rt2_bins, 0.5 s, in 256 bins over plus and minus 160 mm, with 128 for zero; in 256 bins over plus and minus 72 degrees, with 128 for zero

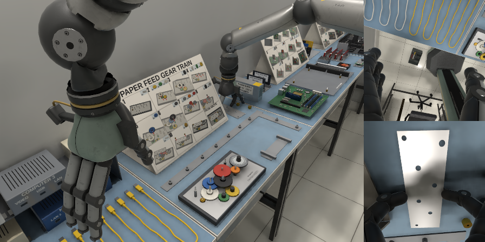R 592 -448 804, 0 -1 -100, -26 -96 1, 49, tips 0 -34 131, 23 94 136, 0 32 132, -23 94 136. L 474 340 1120, 0 0 -100, 0 -100 0, 126, tips 0 76 145, 23 -74 147, 0 -74 147, -23 -74 147. Base. Camera 233 533 1426, 44 -71 -55, -87 -49 -5

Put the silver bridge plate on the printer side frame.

0 129 128 137 128 128 128 187 128 131 126 128 125 130 128 125 126 128 124 131 128 128 128 128 128 128 0 128 128 128 128 128 128 128 128 128 128 128 128 128 128 128
